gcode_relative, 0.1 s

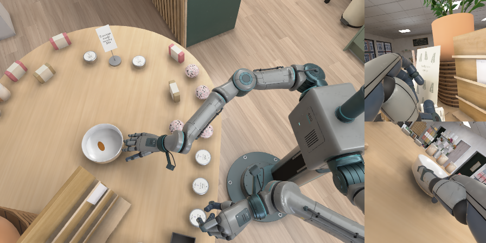R 791 -50 13, 32 -11 -94, 90 -29 34, 0, tips 65 96 80, 23 114 114, 4 93 116, -14 119 113, -35 108 94. L 620 252 293, 75 -21 -62, -62 -55 -56, 14, tips 18 -24 104, 17 -70 105, 7 -37 86, -9 -32 78, -18 -32 70. Camera 680 315 1037, -7 -42 -90, -99 16 0

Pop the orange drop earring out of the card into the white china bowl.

T1 G91 G1 X0.8 Y0.1 Z0.2
T1 M100 (ring) -0.5 3.1 -2.3
T2 G91 G1 X0.0 Y0.0 Z0.0 A0.0 B0.0 C0.0 S13.5
